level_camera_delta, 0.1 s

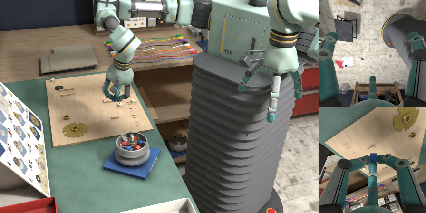R -143 675 1110, -20 95 24, -74 -30 60, 5, tips 0 -12 146, 13 9 146, -3 2 145. L 286 468 770, 0 100 0, -73 0 68, 142, tips 0 82 147, 71 -41 147, -71 -41 147. Base. Camera 1601, 1 54 84, 100 -2 0

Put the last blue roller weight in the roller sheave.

R524500422516453492495t500511494i486489491m509494494 L500500500500500500500
